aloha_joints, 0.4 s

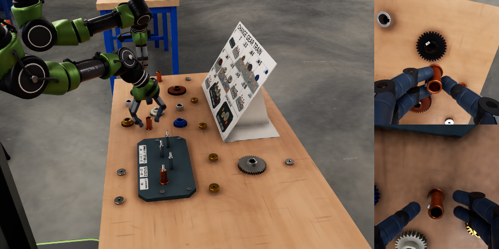R joints -51 12 69 -30 -52 -130, 432 145 34, 0 0 -100, -97 -23 0, 41, tips 0 -29 145, 12 29 146, -12 29 147. L joints 22 -2 100 -38 -87 -108, 417 434 121, 0 0 -100, -11 99 0, 6, tips 0 12 146, 12 -13 146, -12 -10 146. Torso joints 845. Base. Camera 469 -949 698, 7 84 -53, 99 -10 -2
[0.391, -0.027, 1.749, -0.670, -1.511, -1.882, 0.05, 0.000, 0.012, 0.146, 0.012, -0.013, 0.146, -0.012, -0.010, 0.146, -0.891, 0.213, 1.203, -0.524, -0.903, -2.262, 0.33, 0.000, -0.029, 0.145, 0.012, 0.029, 0.146, -0.012, 0.029, 0.147, 0.845, 0.000, 0.000, 0.000]

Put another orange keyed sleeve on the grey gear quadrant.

[0.391, -0.027, 1.749, -0.670, -1.511, -1.882, 0.00, 0.000, -0.001, 0.140, 0.012, 0.001, 0.141, -0.012, -0.001, 0.142, -0.891, 0.212, 1.201, -0.526, -0.899, -2.261, 0.27, 0.000, -0.026, 0.146, 0.012, 0.025, 0.147, -0.012, 0.024, 0.147, 0.845, 0.000, 0.000, 0.000]
